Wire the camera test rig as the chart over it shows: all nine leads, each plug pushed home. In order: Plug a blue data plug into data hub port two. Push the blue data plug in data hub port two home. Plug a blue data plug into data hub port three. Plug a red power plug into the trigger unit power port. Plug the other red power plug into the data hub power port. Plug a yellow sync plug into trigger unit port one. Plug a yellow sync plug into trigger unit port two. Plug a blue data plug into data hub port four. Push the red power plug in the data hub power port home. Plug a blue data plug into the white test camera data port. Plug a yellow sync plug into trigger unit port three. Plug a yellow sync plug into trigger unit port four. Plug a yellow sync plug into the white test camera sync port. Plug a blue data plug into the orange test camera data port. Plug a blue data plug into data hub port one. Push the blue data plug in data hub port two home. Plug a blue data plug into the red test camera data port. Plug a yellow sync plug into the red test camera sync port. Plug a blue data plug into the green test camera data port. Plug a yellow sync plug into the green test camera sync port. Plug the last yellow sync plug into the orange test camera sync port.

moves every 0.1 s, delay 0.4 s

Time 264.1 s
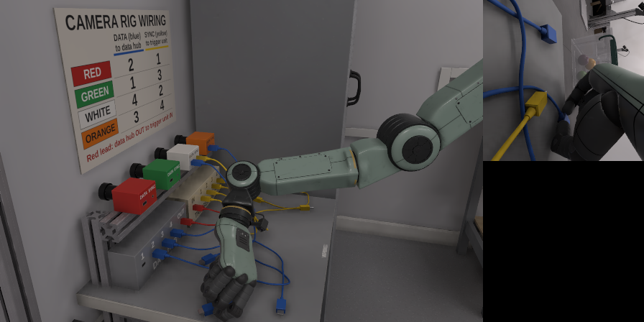C521 R486629387444577468543494410002t522540628i524571630m508552579r487549571e584562432

R492481505500508500500t500503499i500496498
R487481508500513500500
R484482511500516500500
R483484512500517500500t501504499i501495498
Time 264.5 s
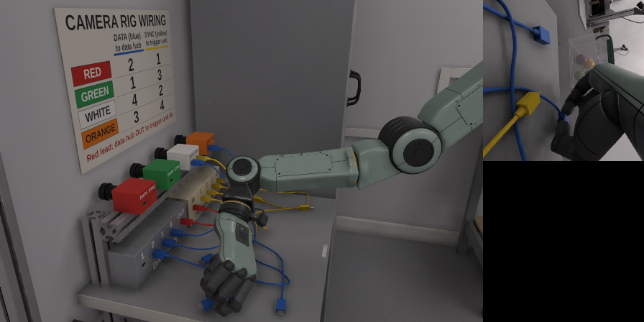C521 R486625388444577469541494409003t522540628i524571631m508553577r486551568e586563432

R482486512500517501500t501505498i501494497
R482490511500517502500i501495498
R482498512500517503500
R482504512500517504500t501507498i501493497
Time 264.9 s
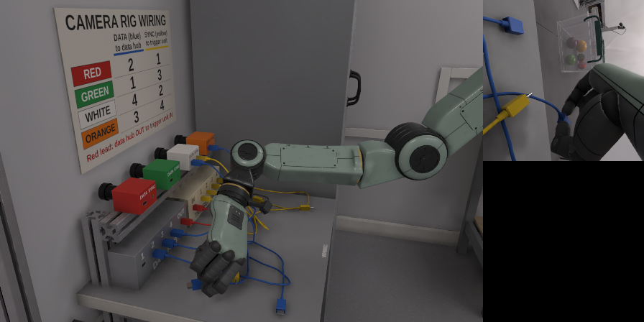C521 R480617392440577480525494403004t522539628i524571630m508554575r486552567e589567432

R482506512500517505500t501508497
R483507511500516505500i502491496
R484508510500513504500t501509496i502490495
R485509508500509503500
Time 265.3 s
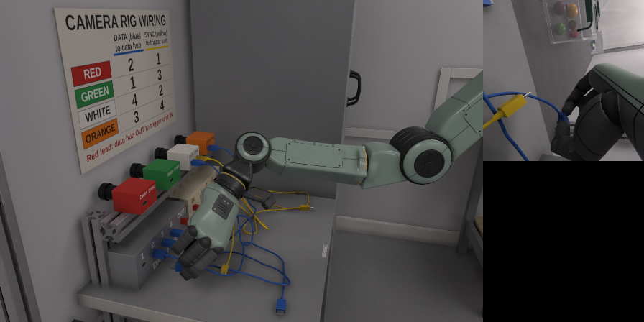C521 R472613398435576496499494400004t522539628i524571631m508554575r486552567e591569432

R486510506t501510496i502489495
R488510504500502501500
R493506503
hold
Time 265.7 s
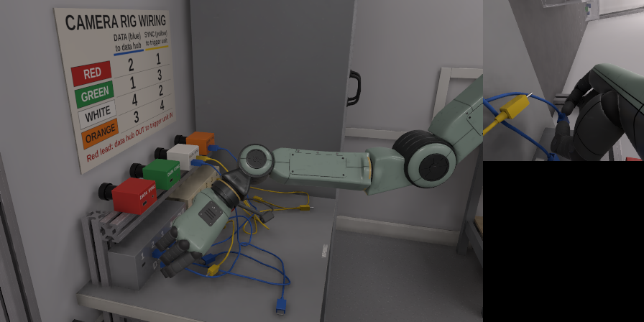C521 R464616403432573511476493403004t522540628i525571631m508554575r486552567e592570430

Rt501509496i501490495
Rt501506498i500493497
R500501500t501505498i500494497
hold
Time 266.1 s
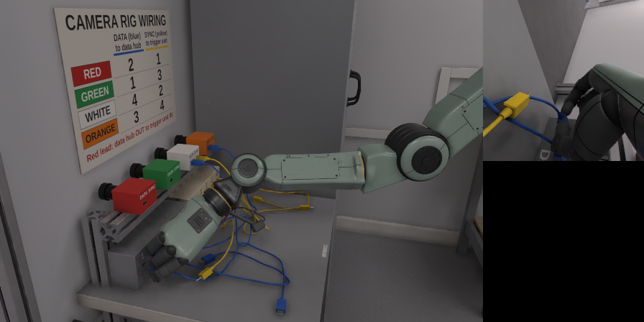C521 R459619406432572515471492405003t522540628i525570631m508554575r486552567e588566430

R500501500
hold
R500501500
hold
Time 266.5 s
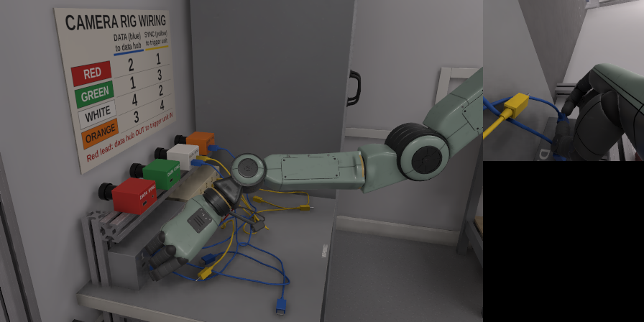C521 R459619406432571515471492405004t522540629i524570631m508554575r486552567e588566430

hold
hold
R498499499499499499500
R497499499498499499500
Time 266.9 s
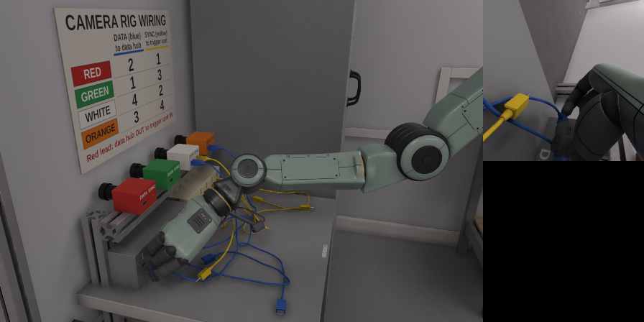C521 R459619406432571515471492405004t522539628i524570631m508554575r486552567e588566430

R496499499
R496499500499499500500t500506498
Rt500507497i501493496m500500501r500500501
Rt500506498i501494497
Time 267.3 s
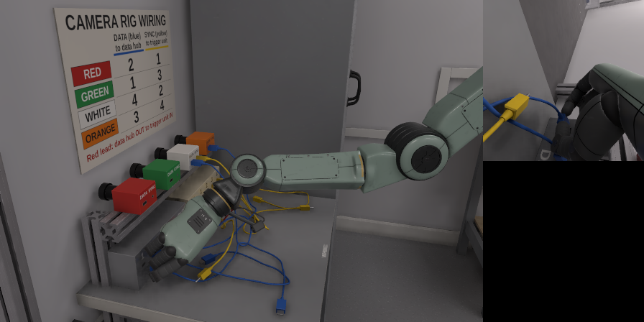C521 R458619405432572514472492404004t522539628i524570631m508554575r486552567e587565430

hold
Rt501507498i501493497
Rt501506498i501494497
R500501500
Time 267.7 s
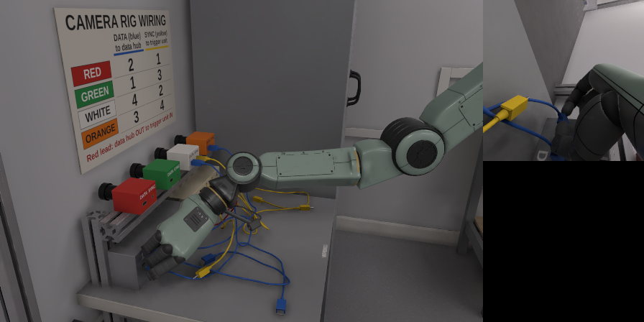C521 R457619405432572512473491404004t522539628i524570631m508554575r486552567e586563431

R499502501499501500500
R498501501
R496500501499500501500t501507498i501493497
R495500502t501508497i501492496
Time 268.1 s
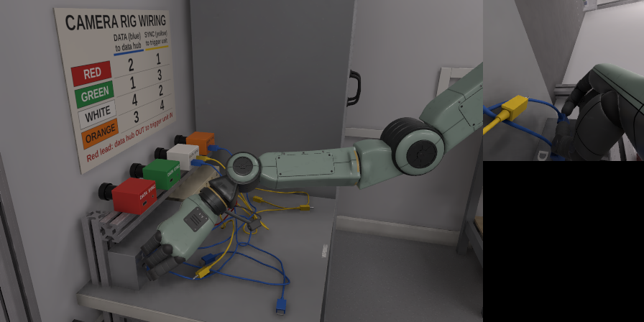C521 R457619405432572512473491404004t522539629i524570631m508554576r486552568e586563431

R496500503i502491496
R496500503t501510496i502490495
R496501502t501511496i502489495
Ri502489494
